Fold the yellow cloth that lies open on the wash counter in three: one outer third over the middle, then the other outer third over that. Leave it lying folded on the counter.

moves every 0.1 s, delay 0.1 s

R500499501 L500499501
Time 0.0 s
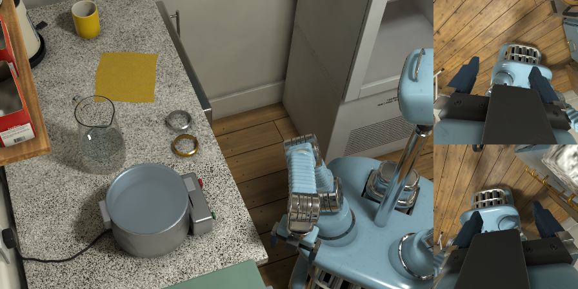C554 R550875435500600500410500543094e561858503 L642876392500600500410500543094e687857444

R500496501 L500496501
R500490501e500492499 L500491501e499492499
R501483500e500483500 L501483500e500483500
R501476501e500478500 L501476501e500478500
R501472501e502478497 L501472501e497479498
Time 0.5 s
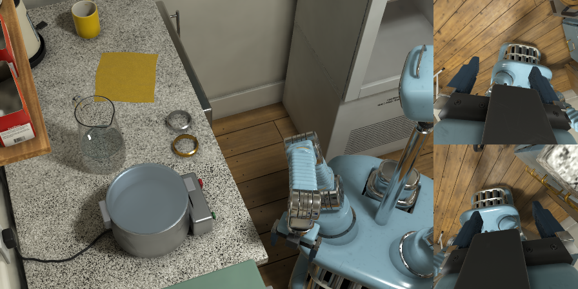C554 R550869435500600500410500543094e561852503 L642869392500600500410500543094e687851444

R500472500e503478497 L500472500e497479497
R500474500e502477498 L500474500e498478499
R500476501e500477500 L500476501e499477500
R501476501e499478500 L500476501e500477500
R501477501e499478500 L501477501e500478500
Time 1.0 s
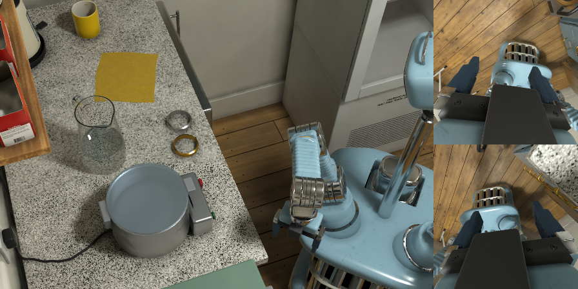C554 R550857435500600500410500543094e562842502 L642857392500600500410500543094e686842444

R500477501e500478500 L501477501e500478500
R500478501e497479500 L501478501e501478500
R500483501e497479503 L501483500e503478501
R500491501e498487503 Le503486501
L500497502
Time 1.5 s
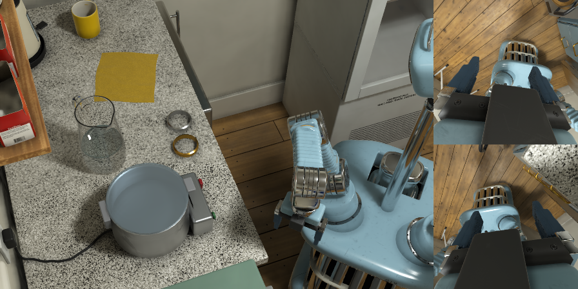C554 R550847435500600500410500543094e561831503 L642848392500600500410500543094e687830444

hold
hold
hold
R491484506494505504500
R480471513489511507500
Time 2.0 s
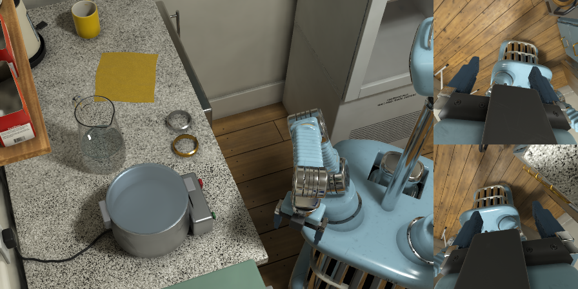C554 R550847435500600500410500543094e561830503 L642848392500600500410500543094e687829444

R472466520486513509500
R467470523485514510460
R462476530486515510460
R457482536489515510460
R455486541491514510460
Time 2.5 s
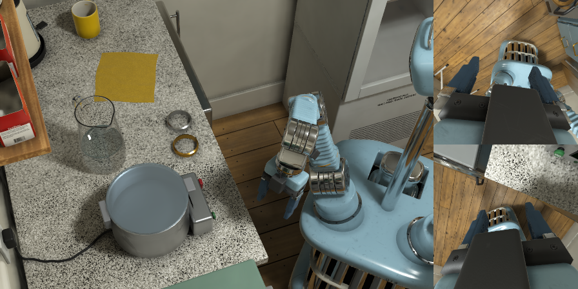C554 R533833447480595478424500565063e562828517 L642848392500600500410500543094e687829444

R455488544492513509471
R455490549493513509500
R456492551493513509500
R457493554493513509500
R458495557494513509500
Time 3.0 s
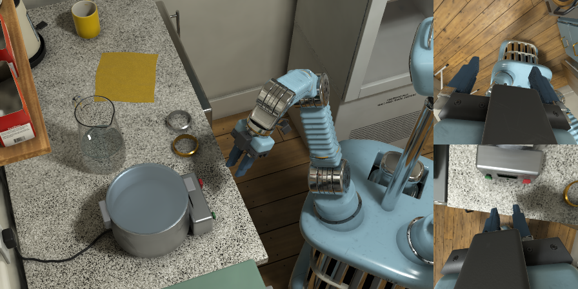C554 R509828471460587472442499581026e565829537 L642848392500600500410500543094e687829444

R460497559496512507500
R463498560498511505500
R466498560499510504500
R469498561499509504500
R473499559499509504500
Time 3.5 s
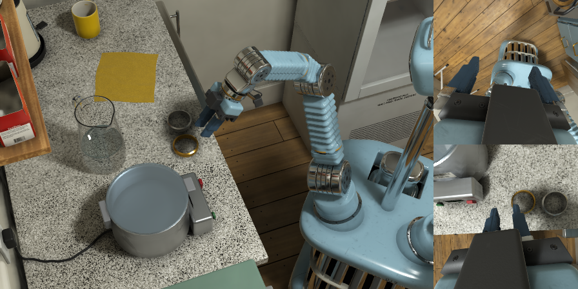C554 R488828502446581476459500591026e570832549 L642848392500600500410500543094e687829444

R476500560499509503500e501506514
R479500559499509503500
R481501559499508503500
R484501557500508504500
R486502557500508503500
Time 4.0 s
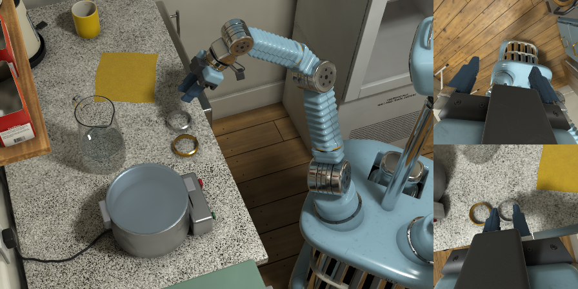C554 R476829533439577483473500596026e571835556 L642848392500600500410500543094e687829444

R489502556500508503500
R491502552500507503500
R495501533500505502500
hold
R501498501
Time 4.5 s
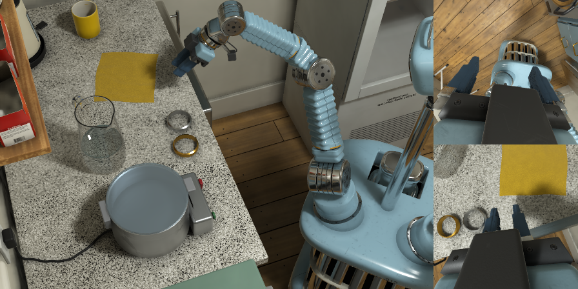C554 R471831556434574489484500599026e571838561 L642848392500600500410500543094e687829444

hold
hold
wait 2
R502497500
R502496500
hold
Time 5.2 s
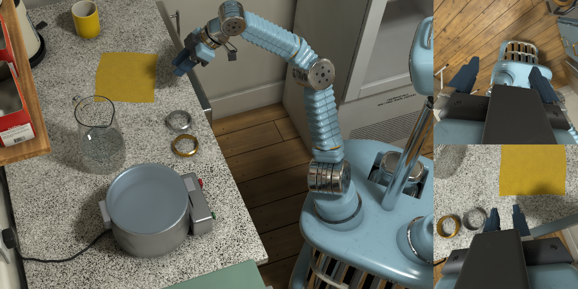C554 R471830556434574490484500599026e571837561 L642848392500600500410500543094e687829444

R501498500
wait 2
R487509498
R473519496500500499500
R468524494e480505497
R471523494500501499500
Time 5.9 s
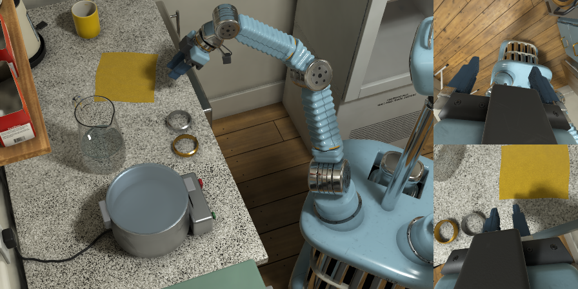C554 R465834555435575490484500599026e568838560 L642848392500600500410500543094e687829444

R473522495
R475521494500500499500
R479520494
R482519494500501500500
R486517495500501500500
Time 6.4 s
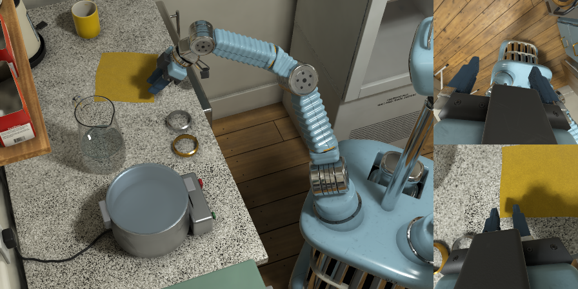C554 R451847552436576490485500599026e559840558 L642848392500600500410500543094e687829444

R489515496
R494508498
hold
hold
hold
